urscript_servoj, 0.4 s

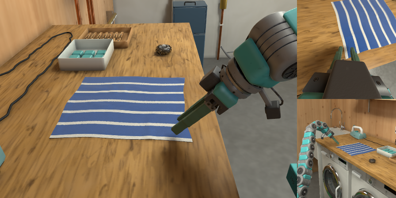R joints -26 12 -9 2 -22 37 48, 608 289 943, 61 -23 -76, -36 -93 0, 26. Torso joints 212. Camera 641 753 1269, 6 -86 -50, -100 -5 -3
servoj([-0.4591, 0.2093, -0.1582, 0.0315, -0.3809, 0.6532, 0.8434])
rq_move(171)
set_torso([0.212])

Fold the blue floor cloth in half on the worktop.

servoj([-0.4717, 0.2075, -0.1386, 0.0359, -0.3511, 0.6623, 0.8349])
